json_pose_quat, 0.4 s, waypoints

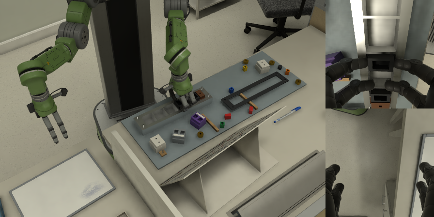R 407 -428 92, 0 0 -100, 97 25 0, 126, tips 18 -74 147, 18 74 147, -18 74 147, -18 -74 147. L 455 74 47, 0 11 -99, -99 -14 -2, 36, tips 19 27 132, 18 -25 132, -18 -15 129, -18 16 129. Base. Camera 1370 -361 1129, -63 24 -74, 37 93 -2
{"right": {"position": [0.407, -0.428, 0.092], "rotation": [0.001, 0.611, 0.792, 0.001], "gripper": 0.126, "thumb": [0.018, -0.074, 0.147], "index": [0.018, 0.074, 0.147], "middle": [-0.018, 0.074, 0.147], "ring": [-0.018, -0.074, 0.147]}, "left": {"position": [0.455, 0.074, 0.047], "rotation": [0.042, -0.753, 0.655, 0.035], "gripper": 0.036, "thumb": [0.019, 0.027, 0.132], "index": [0.018, -0.025, 0.132], "middle": [-0.018, -0.015, 0.129], "ring": [-0.018, 0.016, 0.129]}, "base": [0.000, 0.000, 0.000]}

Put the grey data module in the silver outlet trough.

{"left": {"position": [0.489, 0.053, 0.063], "rotation": [0.034, -0.695, 0.718, 0.025], "gripper": 0.047, "thumb": [0.019, 0.032, 0.131], "index": [0.018, -0.030, 0.131], "middle": [-0.018, -0.028, 0.130], "ring": [-0.018, 0.029, 0.130]}}
